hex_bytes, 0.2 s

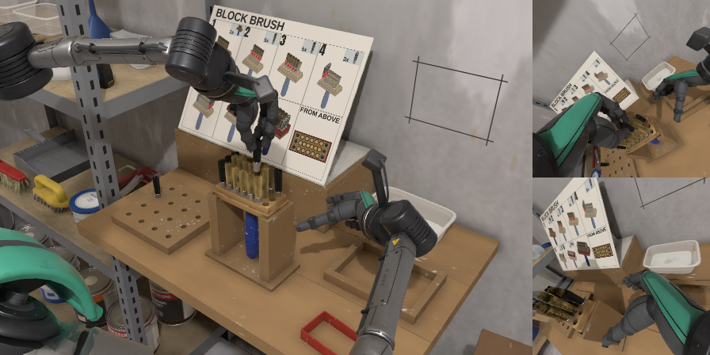R 86 545 756, -79 47 39, 52 17 84, 96, tips 15 -12 123, 21 106 124, 4 106 125, -13 107 122, -28 104 102. L -21 398 750, -1 99 16, -63 12 -77, 4, tips 15 -37 124, 24 -58 126, 6 -55 125, -10 -43 56, -22 -42 51. Base. Camera 692, -1 53 85, 100 1 0

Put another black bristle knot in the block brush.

8008008008008008000008008008008008008008008008008008008008008008009097D790D8247F67F8FFF800800800800800800800800800800800800800800800800800800
